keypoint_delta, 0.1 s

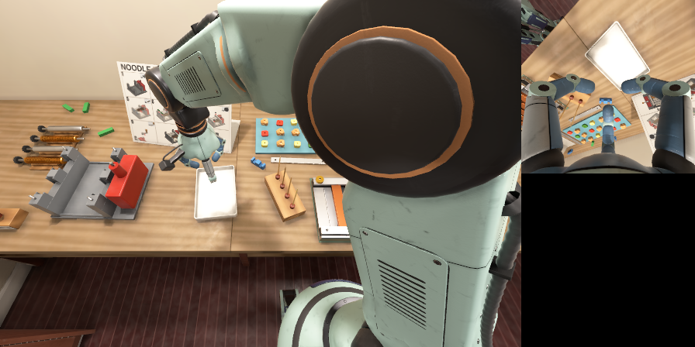R -140 477 323, 0 100 0, -42 0 91, 42, tips 0 -29 133, 25 15 132, -25 15 133. Base. Head 0 57. Camera 696, 0 84 54, 100 0 0

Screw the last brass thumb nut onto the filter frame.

R501500500498499504501499496t500500500i500500500m500500500 B497536501
